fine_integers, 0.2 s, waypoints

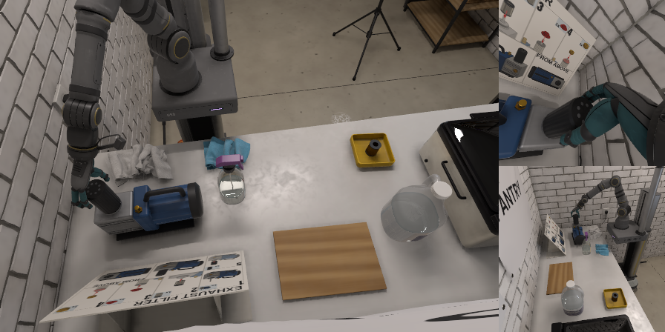R 492 -215 230, -1 0 -100, 87 -50 -1, 68, tips 13 -1 105, 18 80 105, 3 80 106. Base. Camera 882 142 923, -51 6 -86, 14 99 -2
49229,-21495,22955,-27145,-15742,190,6826,1268,-124,10455,1792,7954,10518,311,7970,10558,0,0,0

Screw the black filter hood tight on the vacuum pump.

49235,-21553,23043,-23246,-21014,42,6855,1277,-117,10458,1790,8025,10516,314,7949,10558,-5,-1,-1
